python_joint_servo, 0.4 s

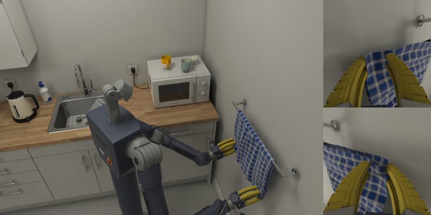R joints -13 24 14 100 56 37 -144, 503 -592 954, 78 -45 43, 37 -21 -90, 38. L joints 44 -13 -80 50 68 61 -152, 683 -282 962, 79 -45 42, -37 20 91, 47. Camera -364 -940 2176, 46 64 -61, 79 -61 -5
right.servo_j([-0.233, 0.411, 0.237, 1.746, 0.969, 0.642, -2.512])
right.gripper.move(0.038)
left.servo_j([0.760, -0.219, -1.400, 0.877, 1.180, 1.065, -2.657])
left.gripper.move(0.047)

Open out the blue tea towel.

right.gripper.move(0.000)
left.servo_j([0.760, -0.222, -1.400, 0.872, 1.178, 1.066, -2.655])
left.gripper.move(0.001)
